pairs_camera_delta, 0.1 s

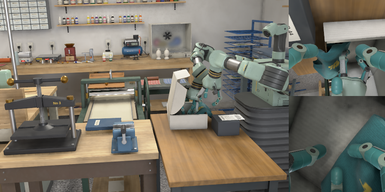R 245 97 1757, -25 93 27, 97 24 6, 35, tips 0 -26 147, 22 13 147, -22 13 146. L 312 22 1572, -12 80 59, -87 20 -45, 60, tips 0 38 147, 33 -19 147, -33 -19 147. Base. Camera 622, -3 -96 -27

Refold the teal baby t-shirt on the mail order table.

R: position x=+6 y=+6 z=+2 rotation rx=-0.1 ry=+0.7 rz=-2.3 grip=-1 thumb thumb_x=+0 thumb_y=+0 thumb_z=+0 index index_x=+0 index_y=+0 index_z=+0 middle middle_x=+0 middle_y=+0 middle_z=+0 | L: position x=+0 y=+0 z=+0 grip=-1 thumb thumb_x=+0 thumb_y=+0 thumb_z=+0 index index_x=+0 index_y=+0 index_z=+0 middle middle_x=+0 middle_y=+0 middle_z=+0 | base forward=+0 left=+0 turn_left=+0.0
